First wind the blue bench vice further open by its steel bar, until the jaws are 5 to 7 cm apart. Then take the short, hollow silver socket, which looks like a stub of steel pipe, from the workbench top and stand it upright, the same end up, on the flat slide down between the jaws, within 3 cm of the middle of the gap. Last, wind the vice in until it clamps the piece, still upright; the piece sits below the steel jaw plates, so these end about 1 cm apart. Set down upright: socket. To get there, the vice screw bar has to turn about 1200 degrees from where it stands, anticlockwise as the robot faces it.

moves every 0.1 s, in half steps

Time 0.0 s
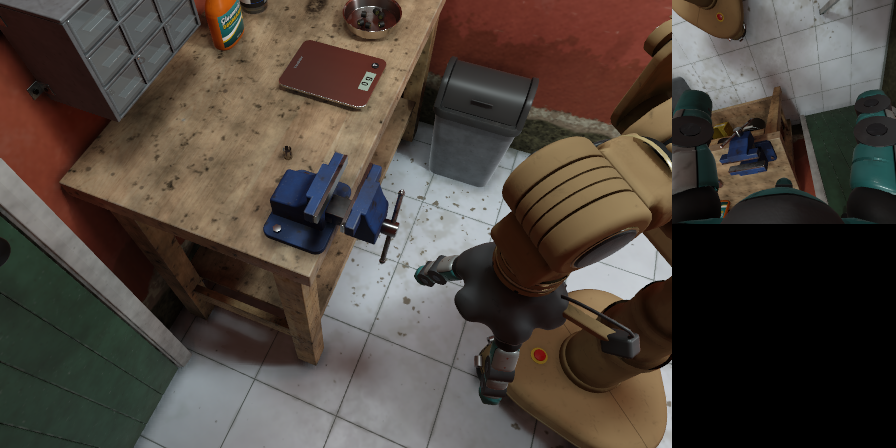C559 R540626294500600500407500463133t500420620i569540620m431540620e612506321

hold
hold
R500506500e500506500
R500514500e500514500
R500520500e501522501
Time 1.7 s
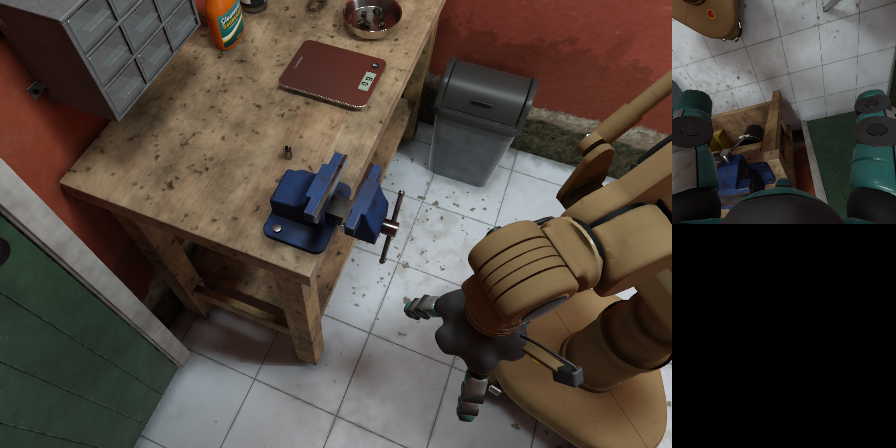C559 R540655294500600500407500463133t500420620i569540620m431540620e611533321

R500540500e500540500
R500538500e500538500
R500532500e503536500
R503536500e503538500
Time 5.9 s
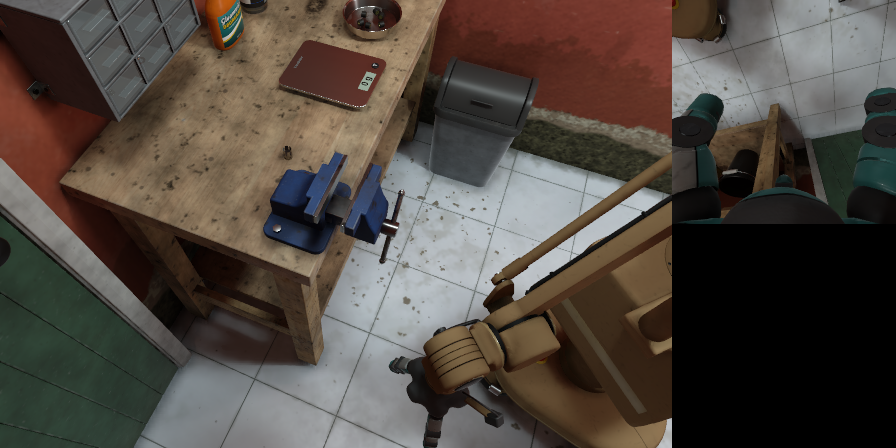C559 R540726294500600500407500463130t500434624i575543616m437536622e612606322

Rt500525500i507504494m514492504
Rt500517496i507504493m514492502
Rt500513495i506503494m514492501
Rm514492500
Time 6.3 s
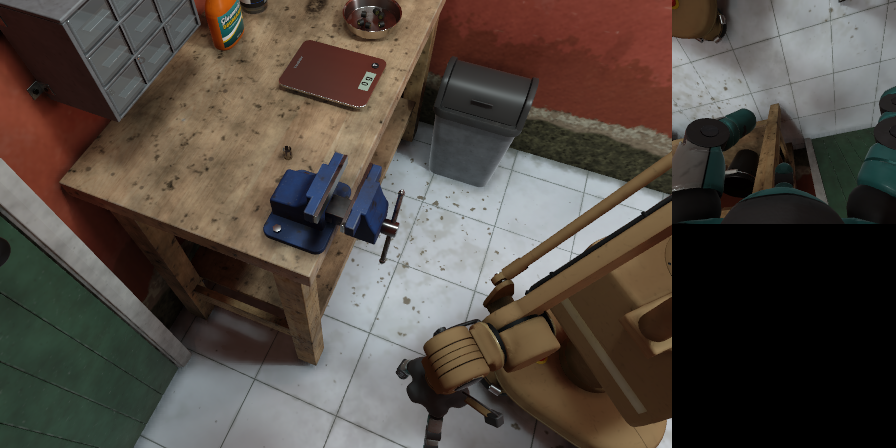C559 R540726294500600500407500463105t500461622i582547610m452528626e612606322

Ri502501498m514492499
Rm514492498
Rm513492498
Rm512493497
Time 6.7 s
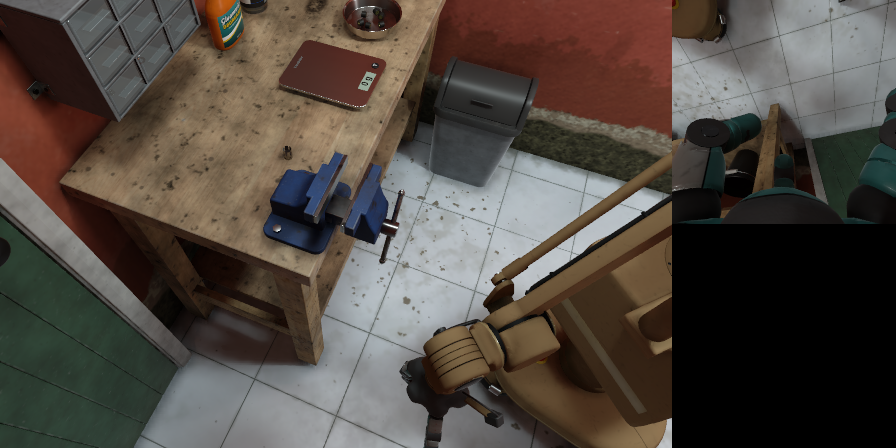C559 R540726294500600500407500463092t500465620i583548608m467519625e612606322

R501500504499502499500m511494497
R501496530494516497500m510494496
R501492559489530494500
R502490584483542491500m505497498
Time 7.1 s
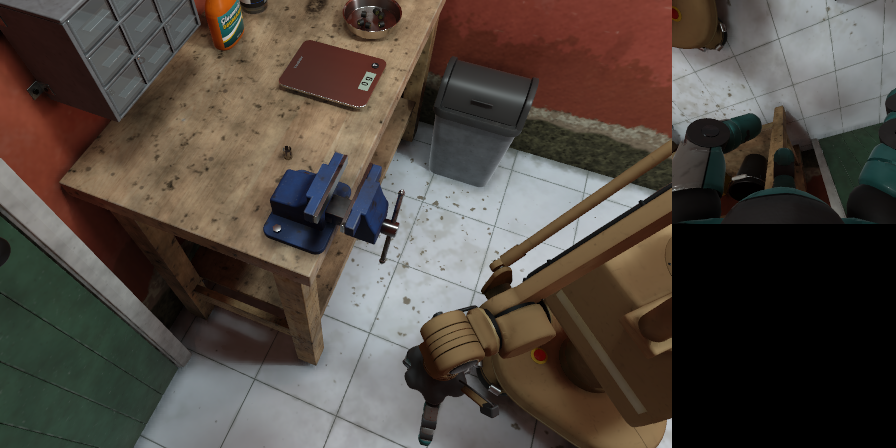C559 R540725300502600496404501473083t500465620i583548608m478513621e612604326

R506488594479550490500
R516482598476554492500
R526478597476554495500
R534476594477554497500
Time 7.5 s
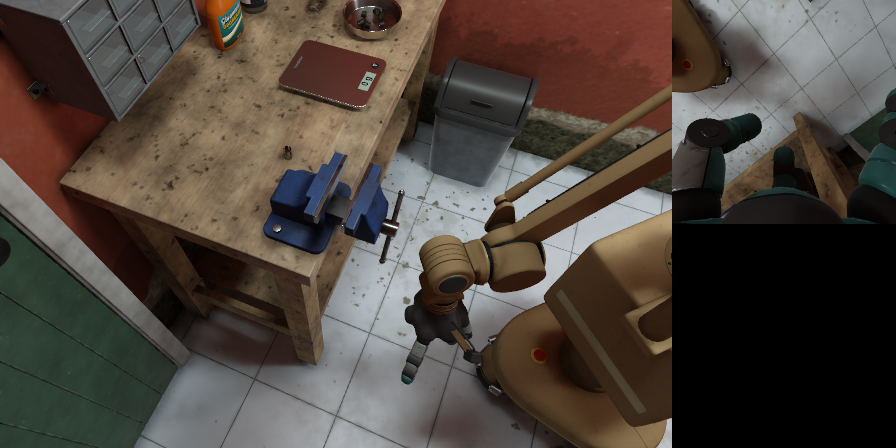C559 R542722318503598480400505506082t500465620i583548608m481511620e614599340

R537476591477556497500
R542474590477556499500
R544474587477554502500
R549474586477554505500
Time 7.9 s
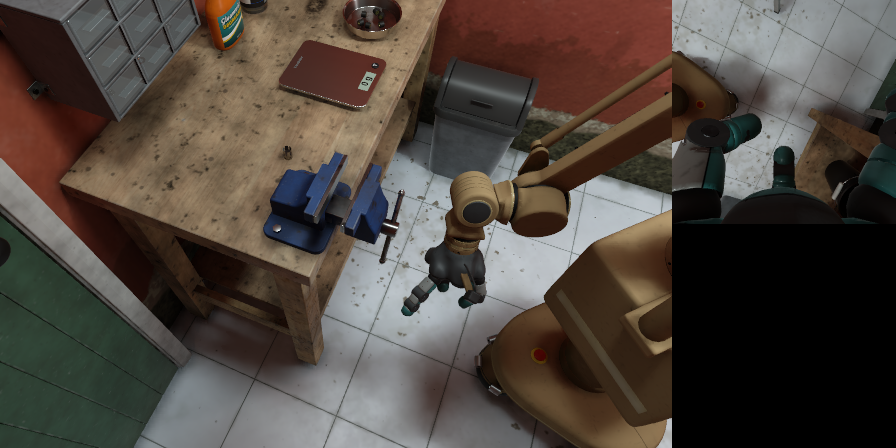C559 R552716340490592462413511549081t500465620i583548608m481511620e623593352

R547474585479554507500
R543476583481552509500
R538478580484550509500
R522484570486544508500
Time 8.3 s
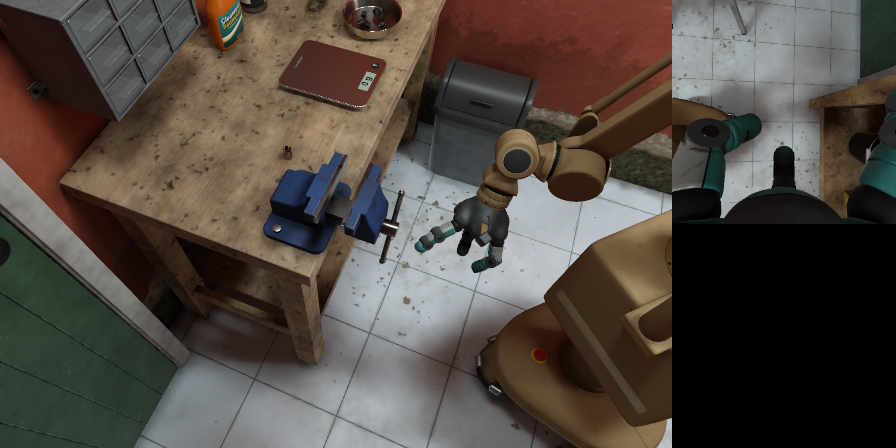C559 R560711356471585457434515574081t500465620i583548608m481511620e633587361

R506490555490536507500
R483498538494522506500
R473502523497510503500
R477504511
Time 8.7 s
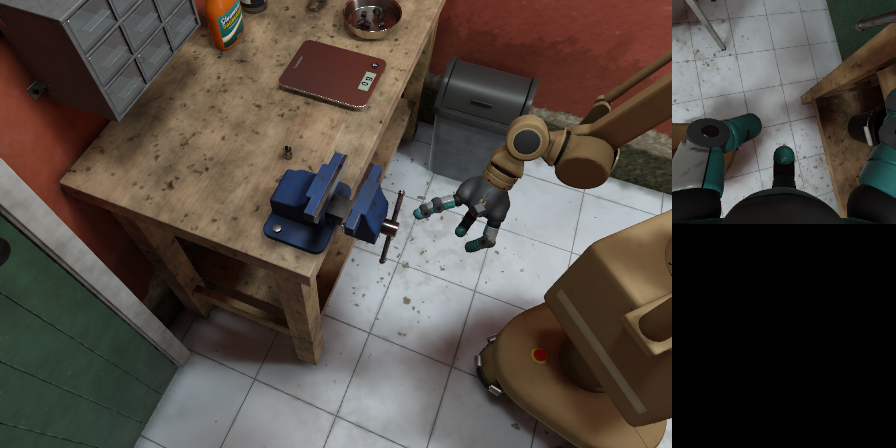C559 R560710366458581459452518586081t500465620i583548608m481511620e633588366

hold
hold
R500498500
R497498503
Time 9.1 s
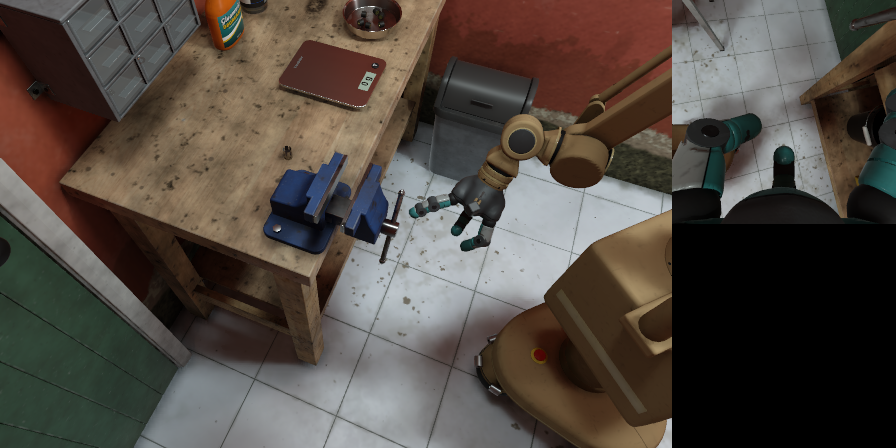C559 R557710367457581459452518586081t500465620i583548608m481511620e633588366

R480490511
R463478519
R457460516
R462442503
